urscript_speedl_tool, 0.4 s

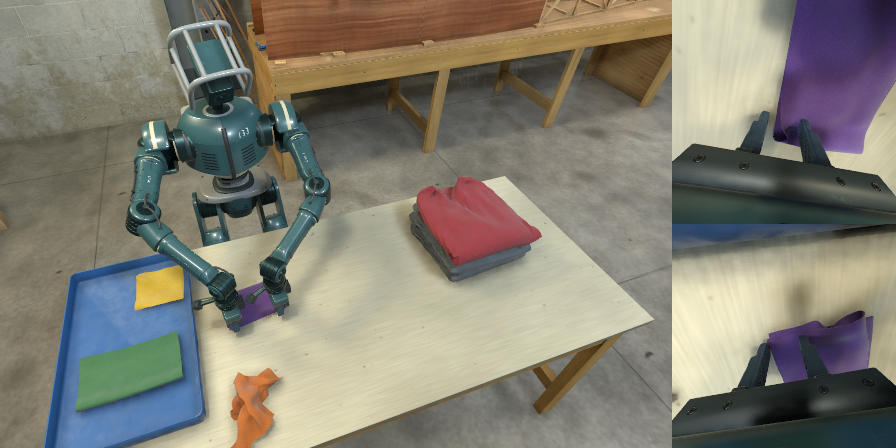R -321 1119 698, -3 100 7, -43 -7 90, 41. L -189 1124 760, -4 100 7, -43 -8 90, 41. Base. Camera 1938, 0 70 71, 100 0 0

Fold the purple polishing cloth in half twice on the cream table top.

speedl(in_tool([0.001, -0.008, 0.017, 0.00, 0.00, 0.00]), a=5) # right
rq_move(160) # right
speedl(in_tool([0.000, 0.000, -0.002, 0.00, 0.00, 0.00]), a=5) # left
rq_move(160) # left
set_base([0.000, 0.000, 0.000])
